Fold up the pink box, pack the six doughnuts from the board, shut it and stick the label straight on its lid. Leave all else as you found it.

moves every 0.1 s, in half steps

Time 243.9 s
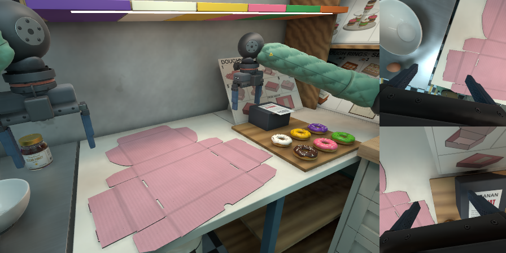C524 R550558441498600500585502553110e666553410 L431544332498600498586503552110e392540228

R501498498 L501498498
R497496493 L508498498500504500500
R491496484500500500494e489492505 L516502499500510500500e500494510
R483494471e489480509 L527506499500520500500e499484509
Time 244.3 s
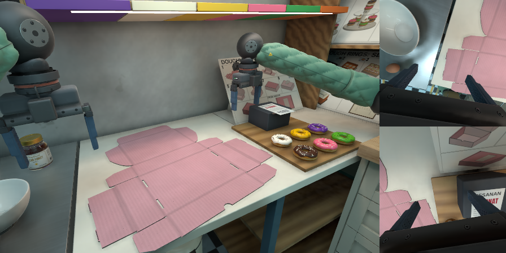C524 R549558440498600500585502553110e665552410 L432545332498600498587503549110e392539229

R476492461500500500490e486472510 L538508497500528500500e498476511
R473492455e483468510 L546512497500532500500e498474513
R472490456500500500496e483464510 L546512497500534500500e498472513
R472494456e482466512 L546514497501532498500
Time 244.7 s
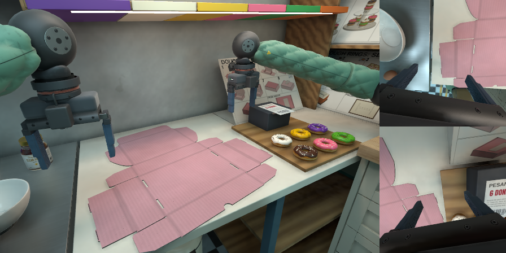C524 R543558431498600500585501553096e664545412 L439547333497600498596503528110e391533229

R469494454500500500496e479466512 L544512499501532498500e502500521
R469494454e478466511 L544514499500532500500
R469492454499500502496e478462511 L544512499500534500500
R470496452e473464511 L546516497500534500500
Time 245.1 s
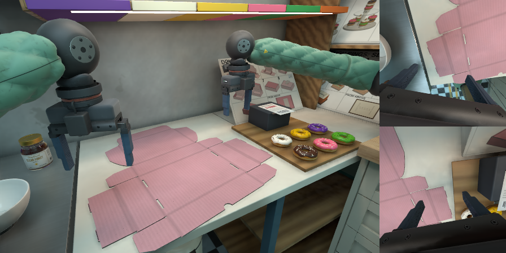C524 R537557422498600500585501553088e661536414 L447551334497600499600503505110e392533233

R468496451500500500496e469464510 L544512499500532500500
R469498454e467474509 L544510499500532500500e503498527
R470504455501500503496 L547514499501532498500e503486527
R473510455499498502500 L549514500501534498500
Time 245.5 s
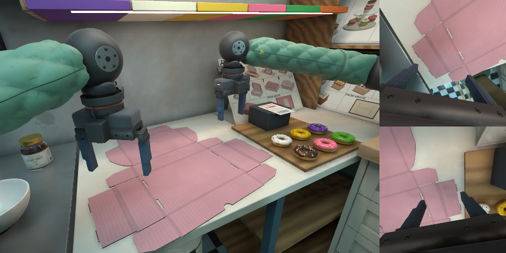C524 R529558411498600501585501553080e656531416 L456555335497600500597503478110e392533237

R475512456500498500496 L545510502500532500500e504500532
R473514455 L546510500500534500500
R476516454500498500497 L544510499500532500500
R473514455 L546512497500532500500
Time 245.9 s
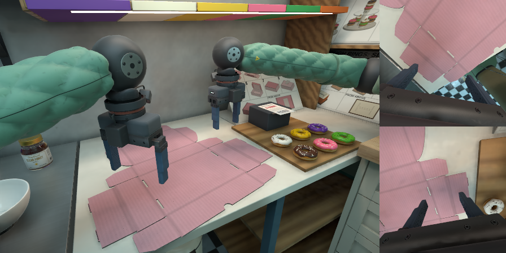C524 R524561403498600501584501554073e649533417 L464557337497600501590503457110e393533243

R472512456499500502496 L546512497500532500500
R473514455 L547512499500534500500
R473514455500498500496 L546512500500534500500
R474512457 L543512501500532500500
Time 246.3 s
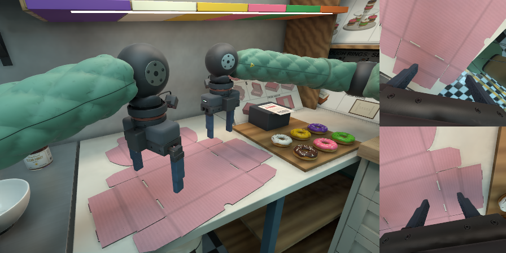C524 R517565393498600500584501555065e642535418 L474561338498600501576503435110e395535250

R472512456500498500497 L546512500501532498500
R474512457e460508502 L544512499501530498500
R476510461 L540510498500528500500
R480506469 L533508498500524500500
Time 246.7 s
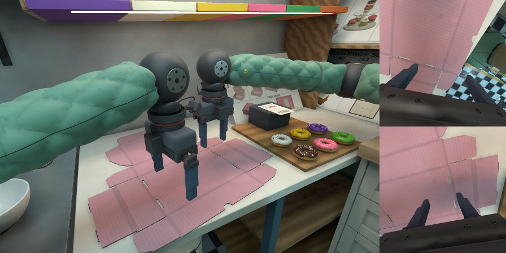C524 R511568385498600500583501555062e634536418 L482564340498600502560502420110e397537257

R484506474 L526506498500518500500
R491502484 L517504497500512500500
R498500492500500500503 L508500498
hold
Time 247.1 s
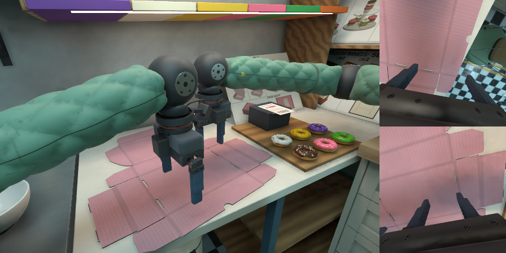C524 R510569382498600500583501555062e630537418 L485565340499600502554502416110e398539259

hold
R501498498500500500496
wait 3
R503496499
hold
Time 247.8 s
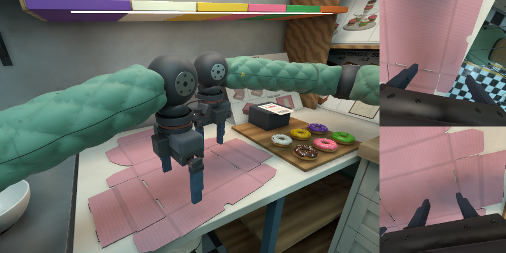C524 R510569382499600500583501555060e630537418 L485565340499600502554502416110e398539259

R504494498 L504496498
R504494498 L504494498
hold
hold
hold
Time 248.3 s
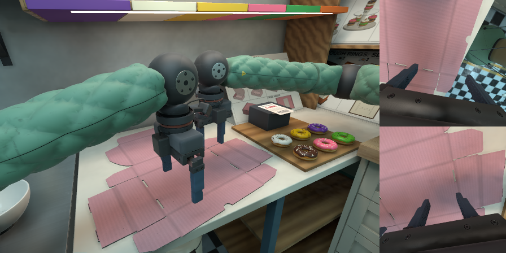C524 R510568382498600500583501555060e630537418 L485564340499600502554502416110e398538260

R502504497503498502500 L502506494503500502500
R505512493508498506500 L500514490505500503500
R508520488512500508500 L497522486508500506500
R509526487514500512500 L499526484510498507500e495510479
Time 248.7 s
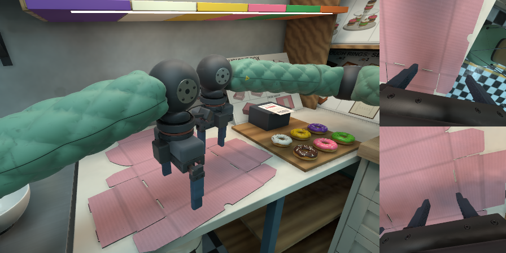C524 R511571381495600505583501556060e632538418 L484567339496600505554507416110e397540257

R511530488516500511500 L498530482510498507500
R510528490516500511500 L495532482510500507500
R508526488515500510500 L494530484510500507500
R507524490512498508500 L496526488508500506500
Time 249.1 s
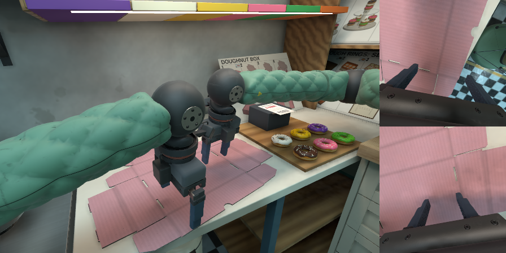C524 R513577378487598516583501556060e635541417 L483574335491599512554515417110e396542252

R507518493510498507500 L498520489507500505500
R505512496508500506500 L500514490505500503500
R505506496 L500506493503500502500
L502500497
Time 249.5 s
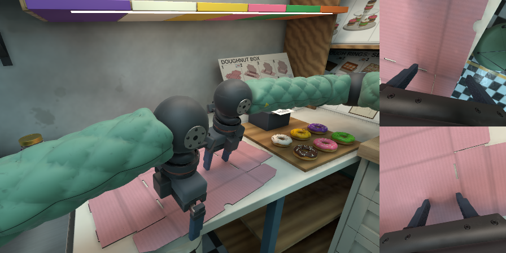C524 R514581377484596522582501557060e637543417 L483577333489598516554520418110e396544249

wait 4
R501498498
hold
hold
hold
R501500498
R501506498
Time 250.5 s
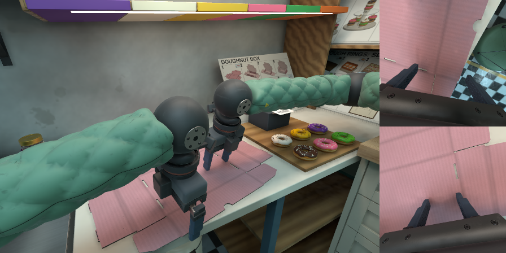C524 R514581377484596522582501557060e637543417 L483577333489598516553520418110e396544249

R501512498
R503512499
R503514499
hold
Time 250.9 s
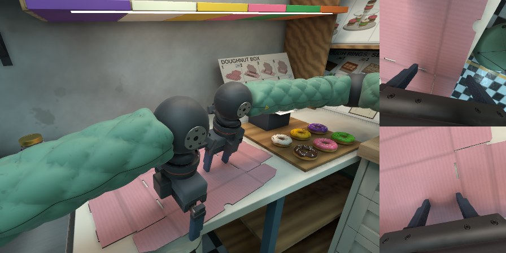C524 R514582377483596522582501557060e637544417 L483577333489598516553520418110e396544249

hold
hold
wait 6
L500498500
L500500500
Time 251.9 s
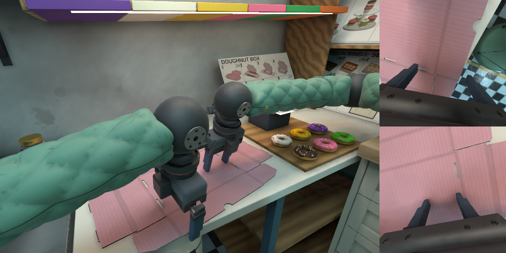C524 R514582377483596522582501557060e637544417 L483577333489598516553520418110e396544249

L498502499
L498502499
L499502502
L499500502
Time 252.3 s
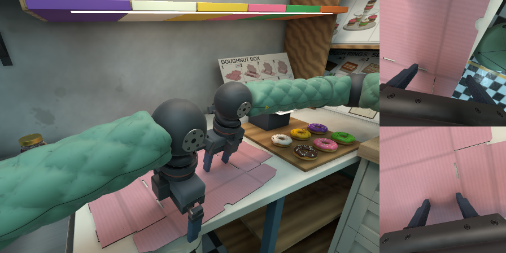C524 R514582377483596522582501557060e637544417 L482578333489598516553520418110e396544248

L500500500
L498500499
L499502502
L499502502
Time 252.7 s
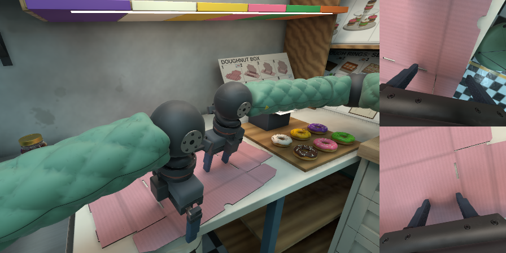C524 R514582377483596522582501557060e637544417 L482579333489598516553520418110e395545248

L499500502
L498498503
L497496505
hold
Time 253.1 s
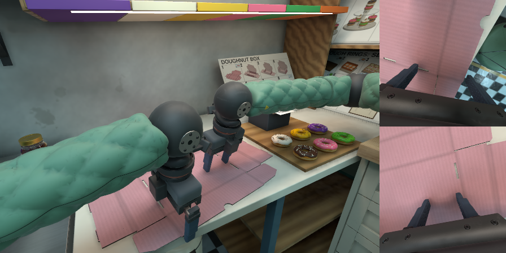C524 R514582377483596522582501557060e637544417 L481579334489598516553520418110e395545247

L499498504
L499498504
L499498504
L498498503
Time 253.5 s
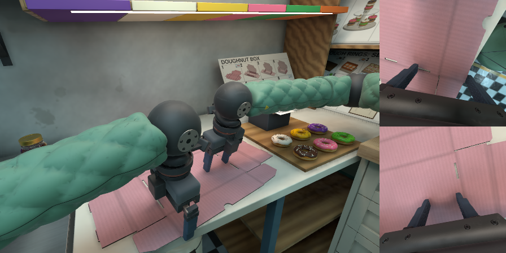C524 R514582377483596522582501557060e637544417 L480579334489598516553520418110e395545247

L503498499
hold
hold
hold
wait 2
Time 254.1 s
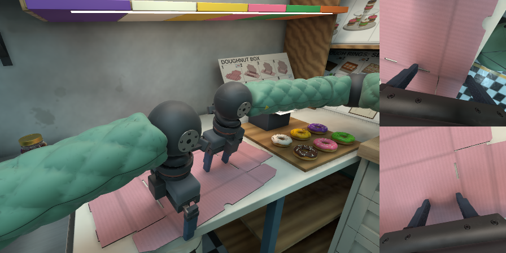C524 R514582377483596522582501557060e637544417 L480579334489598516553520418110e395545248

L500494500
L499494502502498501500
L501494503
L501492503
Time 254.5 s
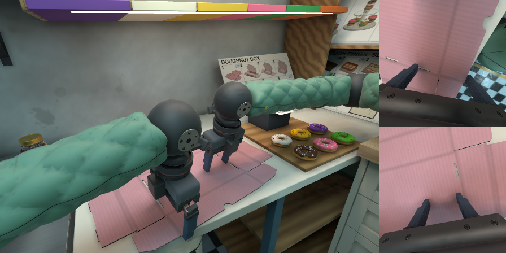C524 R514582377483596522582501556060e637544417 L480579334488598517554520418110e395545247

L501490503
L501488503
L501484503
L499482504
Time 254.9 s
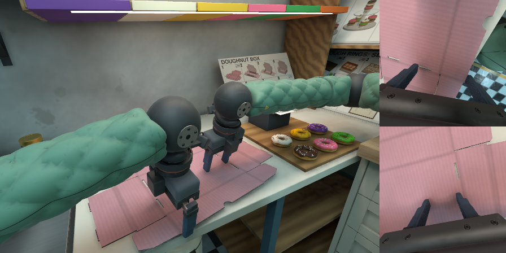C524 R513582377483596522583501556060e637544417 L480577335488598517554520418110e395544248

L501480506
L500478507
L498478506
L498478506
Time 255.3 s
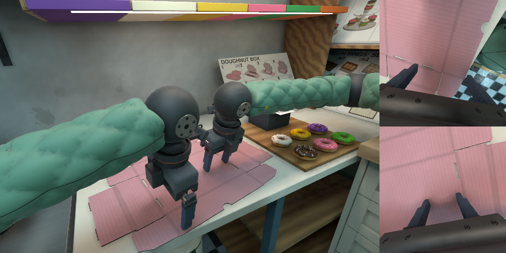C524 R513582377483596522583501556060e637544417 L479574336488598517554521418110e395542249

L498478506
L497482508
L499488504
hold
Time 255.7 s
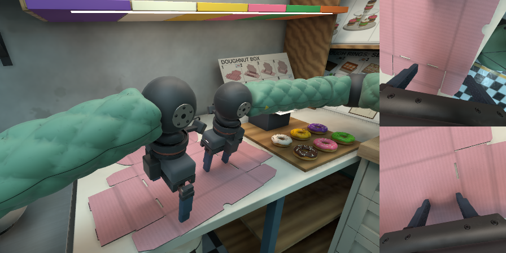C524 R513582377483596522583501556060e637544417 L479570337488598517554521418110e395540249

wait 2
R503516499
R503520499
R503524499
hold
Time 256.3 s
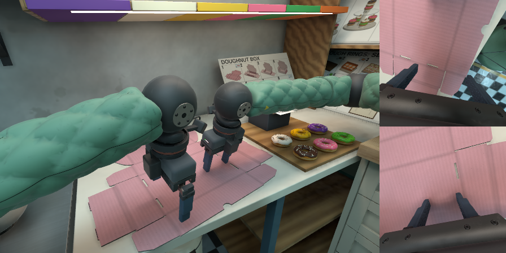C524 R513582377483596522583501556060e637544417 L479570337488598517554521418110e395540250

R503526499
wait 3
L507502500496500499500
L513506502494502498500
L521512505492502494500
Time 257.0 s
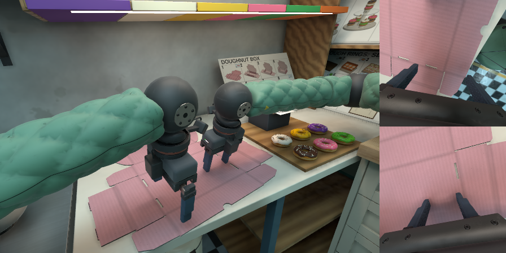C524 R513582377483596522583501556060e637544417 L480571338489598515554518418110e396541251

L527516504490502493500
L531518504488502492500
L531518504488502492500
L528520505490500493500
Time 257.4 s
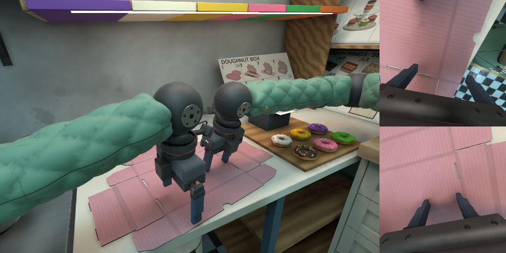C524 R513582377483596522583501556060e637544417 L484575339494599508554510416110e398544257

L525520505493500495500
L520516506
L514512507
hold
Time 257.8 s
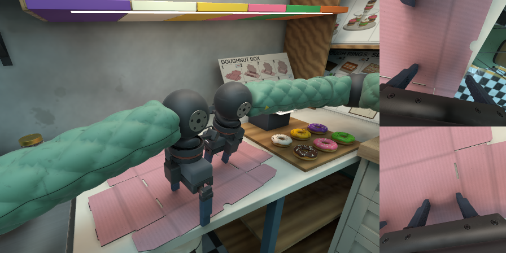C524 R513582377483596522583501556060e637544417 L488579341497600504554505416110e400547261

hold
hold
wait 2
L501500498
hold
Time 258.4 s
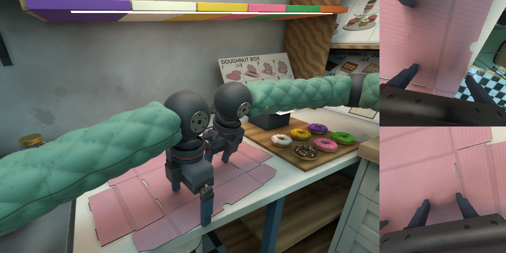C524 R513582377483596522583501556060e637544417 L489580341497600504554505416110e400547261

L503502499
hold
L503502499
hold
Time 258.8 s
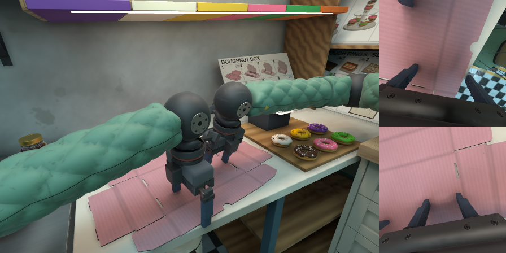C524 R513582377483596522583501556060e637544417 L489581341497600504554505416110e400548261

L500502500
L500502500
L500502500
hold
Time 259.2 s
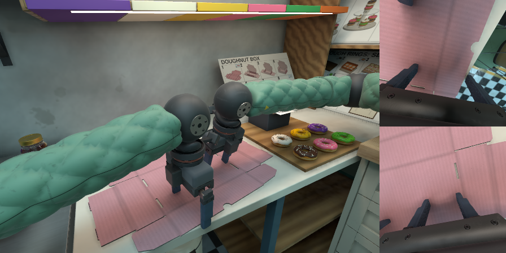C524 R513582377483596522583501556060e637544417 L489582341497600504554505416110e400548261

L503502499
hold
L501498498
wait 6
L502498501
L499496504
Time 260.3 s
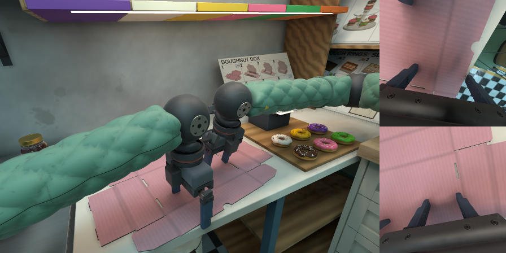C524 R513582377483596522583501556060e637544417 L489582341497600504554505416110e400548261

L498496506
L499498504
L499498504
L499498504
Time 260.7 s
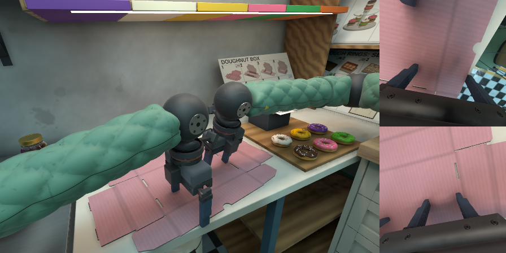C524 R513582377483596522583501556060e637544417 L488581342497600504554505416110e400548261

hold
hold
hold
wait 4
L499496502
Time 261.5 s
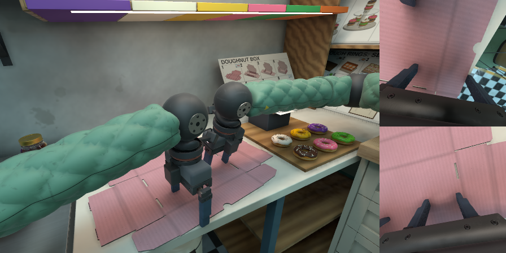C524 R513582377483596522583501556060e637544417 L488582342497600503553504416110e400548261

L499494502
hold
L501492503
L501492503
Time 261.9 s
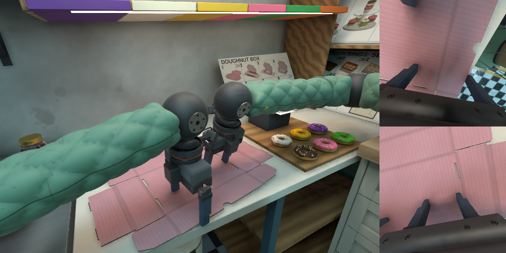C524 R513582377483596522583501556060e637544417 L488581342497600504554505416110e400548261

L501490503
L499490502
L498490503
L500492500
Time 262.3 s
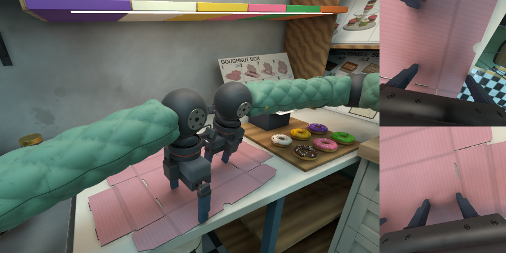C524 R513582377483596522583501556060e637544417 L488579342497600504554505416110e400547261

L502490501
L502490501
L501490503
L498490503
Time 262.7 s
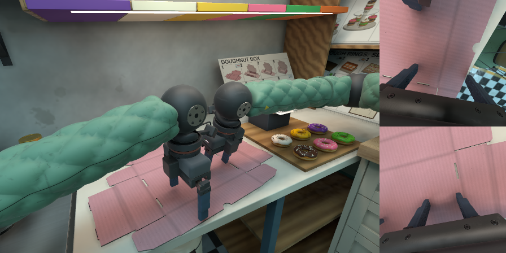C524 R513582377483596522583501556060e637544417 L488578343497600504554505416110e400546262

L498490503
L499492504
L498492506
L499492504
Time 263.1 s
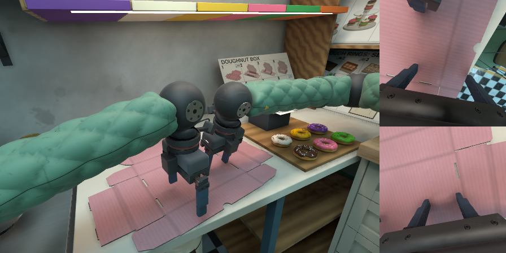C524 R513582377483596522583501556060e637544417 L487576344497600504554505416110e400546262

L499494502
hold
hold
hold
L510504492501500503500
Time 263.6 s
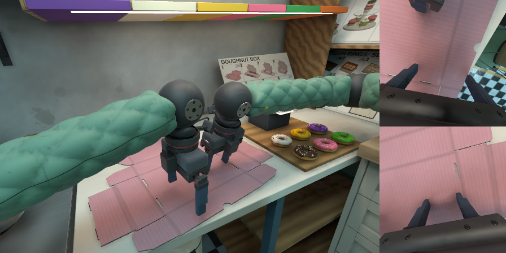C524 R513582377483596522583501556060e637544417 L487576344497600504554505416110e400545262

L517512485502500504500
L518520488503500502500
L512522494
L507514497
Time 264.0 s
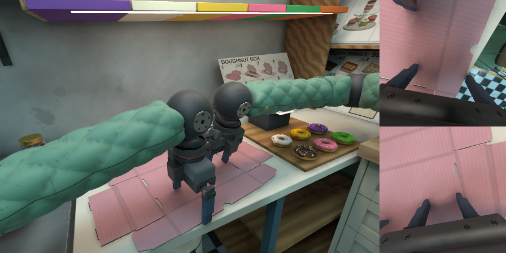C524 R513582377483596522583501556060e637544417 L490580342495600506554507416110e400548263

hold
hold
L502498501
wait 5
L502500501
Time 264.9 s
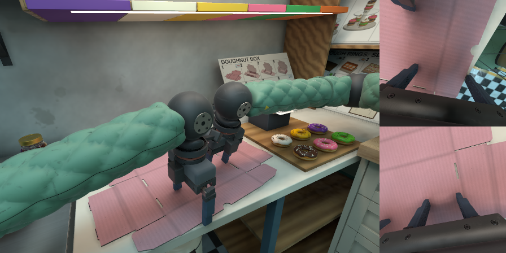C524 R513582377483596522583501556060e637544417 L490580342495600506554507416110e400548263

hold
L501502498
hold
L501502498
